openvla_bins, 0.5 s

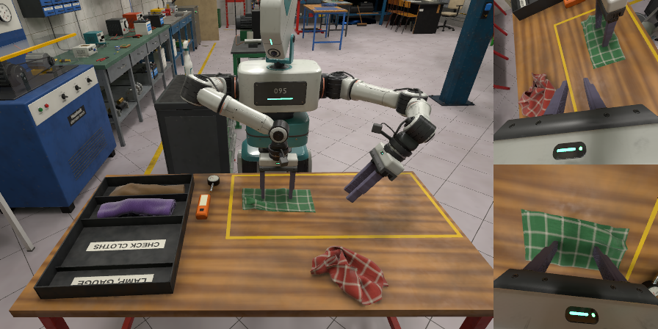R 111 111 1120, 2 85 53, -100 -1 5, 90. L 317 87 925, -56 70 45, 15 -45 88, 40. Base. Camera 1535, -2 -85 -53

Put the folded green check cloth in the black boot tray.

129 133 131 129 128 128 179 128 128 128 128 128 128 80 128 128 128
